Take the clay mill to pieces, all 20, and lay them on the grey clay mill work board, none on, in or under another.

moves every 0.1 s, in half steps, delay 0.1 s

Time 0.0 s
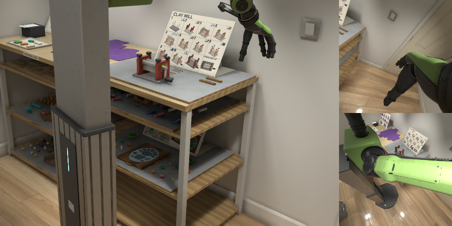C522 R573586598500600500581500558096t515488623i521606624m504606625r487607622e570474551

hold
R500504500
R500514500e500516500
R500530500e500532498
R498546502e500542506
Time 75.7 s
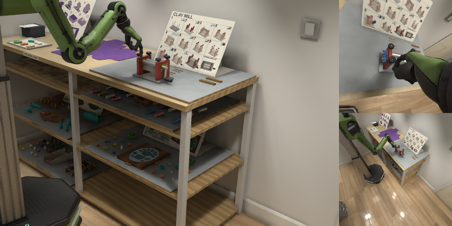C522 R457625743480598494593521531000t533578594i528610621m505540564r490537559e401613695

R503500526500488500500
R493500524500486500500i503497501
R483500519500484500500
R476500509500486500500i501496502
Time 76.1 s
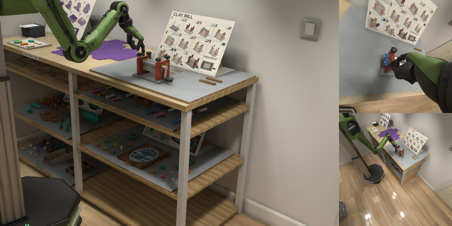C522 R459625747481598492591521537000t533578594i529614619m505540564r490537559e402613698

R474500499500490500500i499495502
R476500491i498495502
R479500483500502502500i497494503
R487500479498508502500i497496502
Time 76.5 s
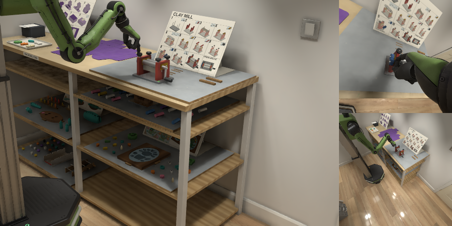C522 R454625748482598491588520543000t533578594i532610621m505540564r490537559e399614699

R495500476500512500500
R507500478500514500500i497500500
R515500481500514500500i497501500
R522500491498512500500i498502499
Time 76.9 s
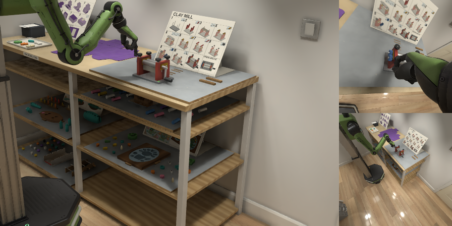C522 R452625744481598492590521537000t533578594i529604623m505540564r490537559e398615695

R524500499500510500500i499503499
R522500509500504500500i500504499
R519500515500498500500i501505498
R511500520500492500500i502504498
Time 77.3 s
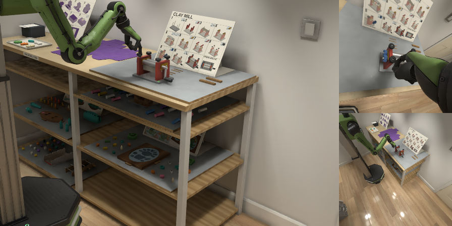C522 R457625743480598493593521531000t533578594i526606623m505540564r490537559e401613695

R503500524500488500500i503504498
R493500522500486500500
R483500517500486500500i503499500
R476500509500488500500i502498501
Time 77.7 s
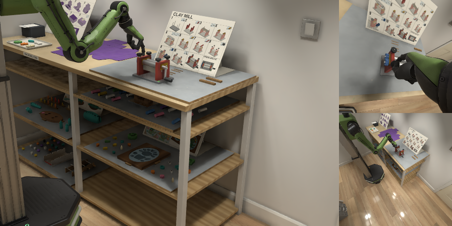C522 R459625747480598492590521537000t533578594i528615619m505540564r490537559e402612698

R474500501500490500500i501494503
R476500491
R479500483500500500500
R487502479500508502500i497495502
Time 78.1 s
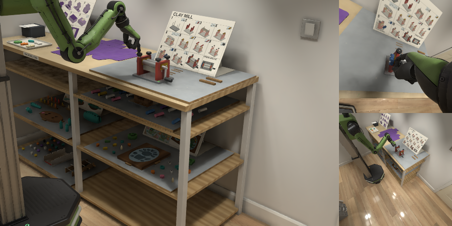C522 R454625748481598491588521543000t533578594i532613620m505540564r490537559e399614699

R497502476500512502500i497497501
R507500478500514500500i497499500
R517500481500516500500i497502499
R522500489500514500500i497504499
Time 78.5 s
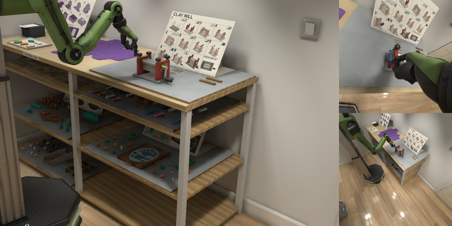C522 R452625744481598492590521538000t533578594i530604623m505540564r490537559e398615695

R524500499500510500500i498506498
R526492505500508500500i500506498
R524482505500506500500i501505498
R529476517500500498500i502503499
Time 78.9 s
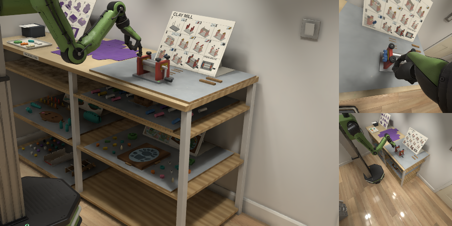C522 R457625743480598494593521530000t533578594i527609622m505540564r490537559e402613695

R538474536500492498500i502500500
R549480558500486500500
R553492570500482500500
R547498564500482500500
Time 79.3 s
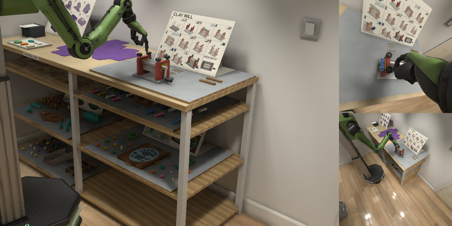C522 R465620750480598493592521534000t533578594i529611621m505540564r490537559e409609703

R534500548500486500500
R519498527500492500500
R506500510
hold
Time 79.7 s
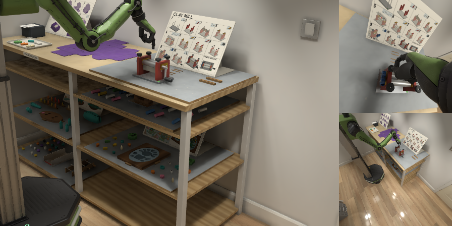C522 R472620760480598490588522543000t533578594i529610621m505540564r490537559e414603711

hold
R500502500
R500512500
R500524498500500498500
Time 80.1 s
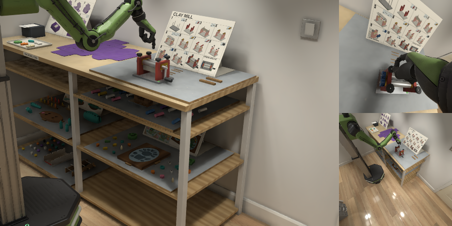C522 R473620760481598491588522543000t533578594i529610621m505540564r490537559e413603711

R500530498
R498528498
R484518503500494500500
R470506507500488500500
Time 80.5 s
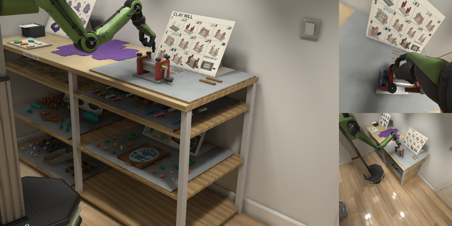C522 R473625760481598491588521543000t533578594i529610621m505540564r490537559e412605709

R464500500500490500500
R467500490
R473500481
R479500477500502500500i498496502
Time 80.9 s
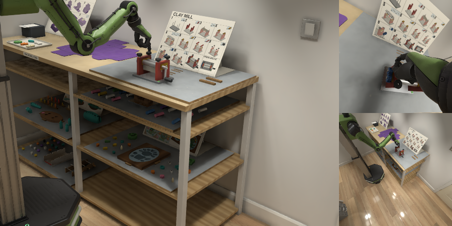C522 R467626760482598490585520549000t533578594i531615619m505540564r490537559e407608709

R489500474500508500500i496492504
R501500472500512500500i495492504
R513500473498514500500i495494503
R523502477498516500500i494498501
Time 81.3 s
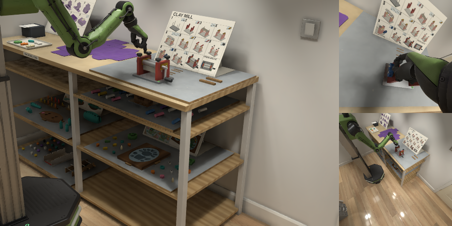C522 R463626757482598491586520546000t533578594i534608622m505540564r490537559e405610706

R527500487500514500500i495502499
R526500499500508500500
R523498511i499504498
R517498517500498500500i502503499
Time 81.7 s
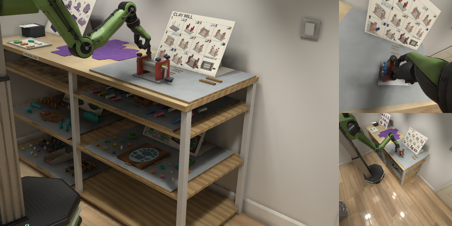C522 R468626754481598492590520539000t533578594i526606623m505540564r490537559e408609704

R511498522500492500500
R503498524500488500500i503506498
R491500526500488500500i504505498
R479500525502486500500i507503499
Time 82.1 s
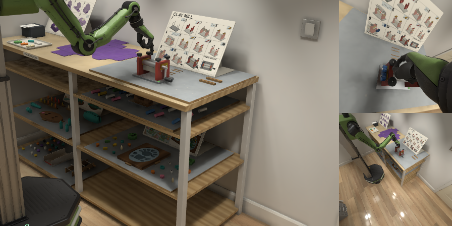C522 R471626756481598491588521542000t533578594i524609622m505540564r490537559e410606707

R471498515502488500500
R468498503500490500500i505497501
R471500489500496500500i504496502
R477502481500502500500i501495502
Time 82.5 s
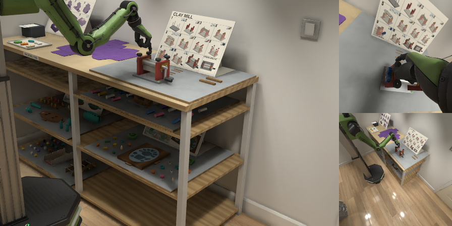C522 R467626760482598490585520548000t533578594i531618618m505540564r490537559e407607709

R487500477500506500500
R497500474498510500500i496491504
R509500474498514500500i493492504
R519502475500516500500i490493504
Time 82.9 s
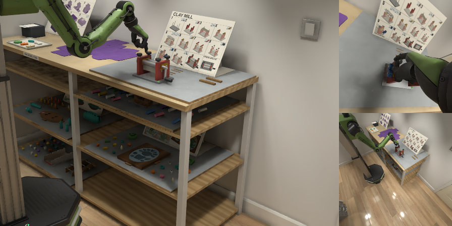C522 R464626757482598491586520546000t533578594i539614619m505540564r490537559e405609706

R527504481498514500500i487494503
R533506484498512502500i486499501
R534504498498506502500i492501500
R525500515500500500500
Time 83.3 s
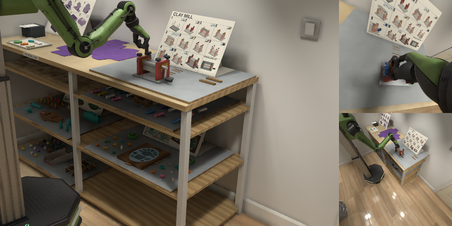C522 R467626754481598492590520540000t533578594i528600624m505540564r490537559e408609704

R509498524500494500500i502507498
R499496522500490498500i503508497
R489498523500486500500i505508497
R481498525502486500500i506506498
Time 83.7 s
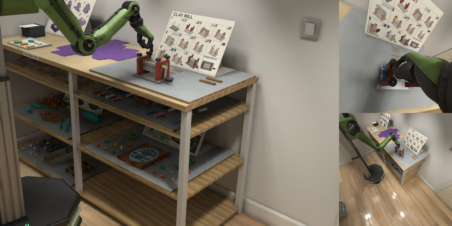C522 R470626756481598491589521541000t533578594i522605623m505540564r490537559e410607707

R473498519502488500500i507502500
R466496508i508499501
R468498493i506494503
R475500481500500500500i505493503
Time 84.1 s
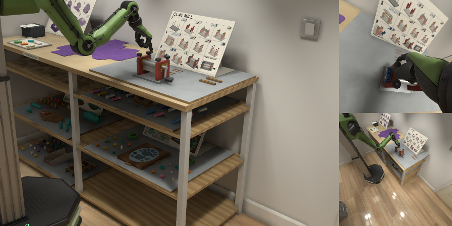C522 R467626760482598490586521547000t533578594i528619617m505540564r490537559e408607708

R487500475500506500500i502492503
R497502472500510500500i500490504
R507502474498512500500i496492503
R517502475498514500500i492494503
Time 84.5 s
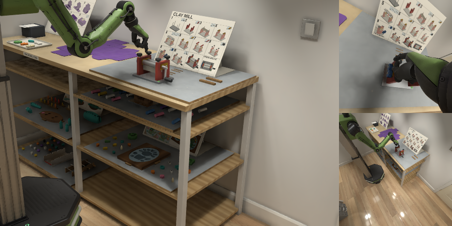C522 R464625757482598491587520546000t533578594i540613619m505540564r490537559e405609706

R525502481498514502500i489495503
R531504487498512502500i486498503
R529506487i487505500
R520506491i493507499
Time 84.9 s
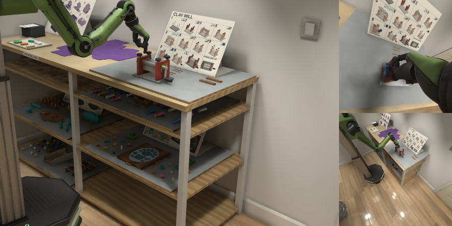C522 R466625755481598492589520540000t533578594i534596625m505540564r490537559e408608705

R506502498i495508498
Ri499507498
R496498500i502506498
hold
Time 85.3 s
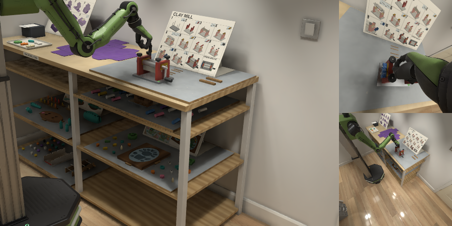C522 R469626754481598492590521538000t533578594i525606623m505540564r490537559e409608704

R506500504i503502499
R511500514500496500500
R509500520500494500500i502501499
R505500524500490498500i503502499
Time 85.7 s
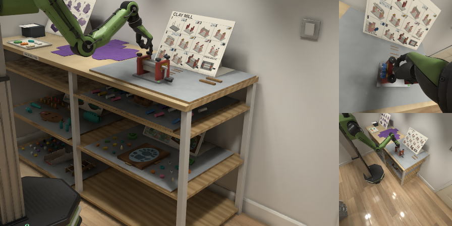C522 R470626755480598492590521539000t533578594i527609622m505540564r490537559e409607705

R495500526502488498500
R485498525500486500500
R477498517500488500500i505498501
R470498509500490500500i505497501
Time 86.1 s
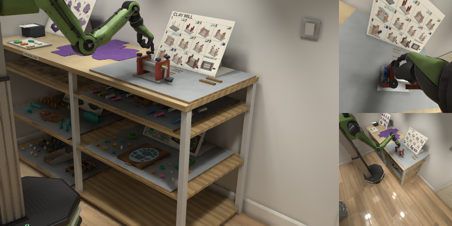C522 R470626758482598491587521545000t533578594i527615619m505540564r490537559e409607708

R468500497i504495502
R473500485
R483500479500504500500i499493503
R493502476500510500500i496492504
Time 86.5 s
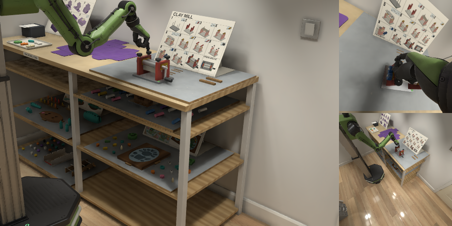C522 R465625759482598490585520548000t533578594i535616618m505540564r490537559e406608708

R503502474500512500500i494492504
R513500475498514500500i492492504
R525502479498514502500i490495503
R531502487498512502500i492499501
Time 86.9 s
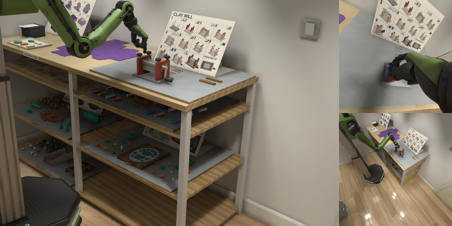C522 R464625756482598491588520543000t533578594i535603623m505540564r490537559e406609705

R528500503500506500500i496501500
R521498515i498505498
R511498520500496500500i501503499
R505498522500490498500i502505498
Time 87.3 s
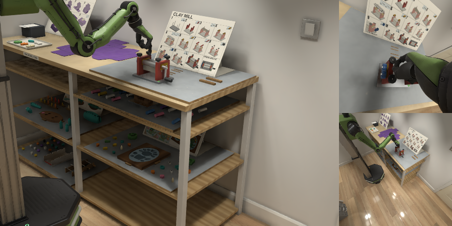C522 R470626755481598492590521539000t533578594i525601625m505540564r490537559e409607705

R497500524500488498500i505506498
R487500529502486500500i506507498
R475498525500486500500i508506498
R467498516500488500500i509502499
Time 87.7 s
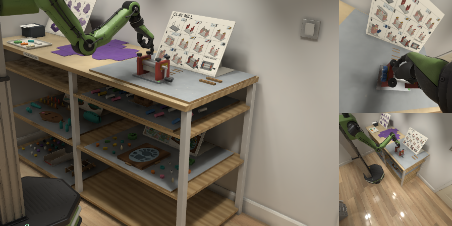C522 R471626757481598491587521544000t533578594i522611621m505540564r490537559e410606708

R466498502i508497501
R471498485500498500500i505495501
R481500477500504500500
R491502474500508500500i500495502
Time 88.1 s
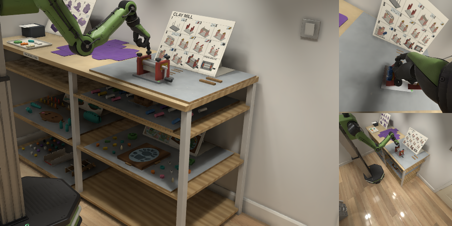C522 R465625759482598490585520548000t533578594i535618617m505540564r490537559e407608708

R501500474500512500500i495492504
R513500475500514500500i492493504
R523500479500514500500i489497503
R531502483498512500500i486498502
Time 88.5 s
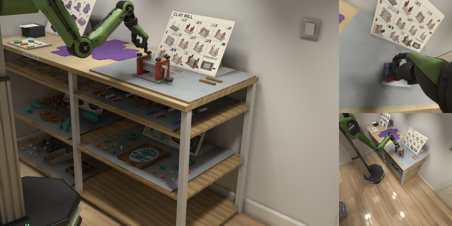C522 R464625756482598492588520543000t533578594i542609620m505540564r490537559e406609705

R535504488i485502501
R538506498i487507500
R529504513500500500500i494509499
R513500525500494500500i498509498
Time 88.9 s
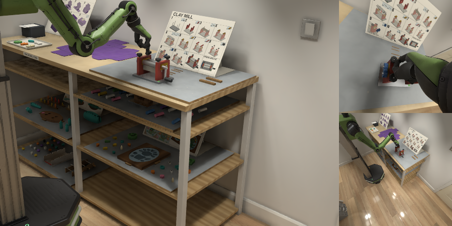C522 R469625754481598492589521540000t533578594i526597625m505540564r490537559e409608705

R495498526500490500500i498506498
R485498523500488500500i503510496
R477498517500486500500i507505498
R470498509500488500500i508503499
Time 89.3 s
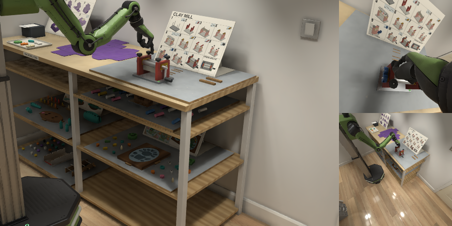C522 R470626758481598491587521544000t533578594i519612621m505540564r490537559e410606708

R470500497i505499500
R475500483500500500500i502497501
R485500475500506500500i501496501
R495500472500510500500i499496502
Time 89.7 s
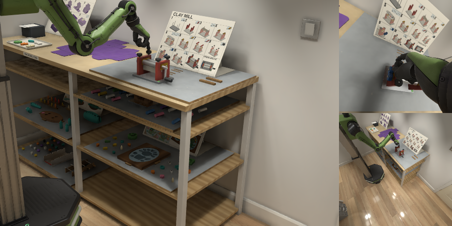C522 R465625759482598490585520549000t533578594i531618618m505540564r490537559e406608708

R505502472500512500500i497496502
R517502473498514500500i493498501
R527502477498516500500i490498502
R533500486500514500500i491502500
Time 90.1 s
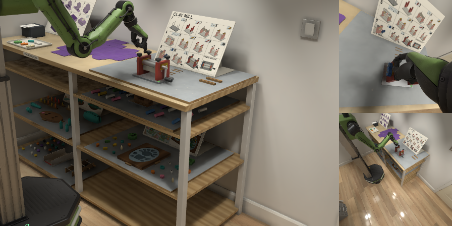C522 R464625755482598491588521544000t533578594i535605622m505540564r490537559e406609705

R528502499
Ri500504499
Ri502503499
Ri503502499
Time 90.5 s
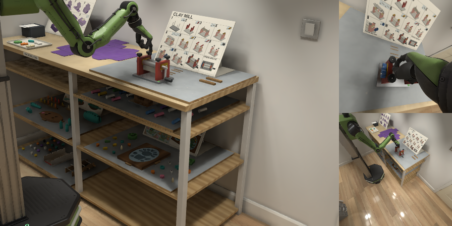C522 R469626754481598492590521538000t533578594i526608622m505540564r490537559e409608705

hold
Ri502501500
hold
hold
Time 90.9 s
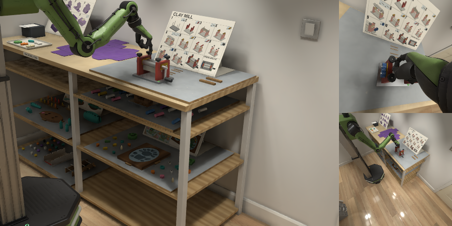C522 R469625754481598492590521538000t533578594i529610621m505540564r490537559e409608704

R500500502
hold
hold
R498500502
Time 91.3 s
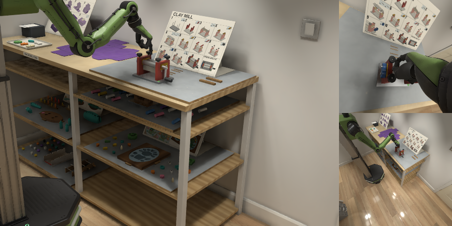C522 R469625754481598492590521538000t533578594i529611621m505540564r490537559e409608704

hold
Ri501499500
hold
hold
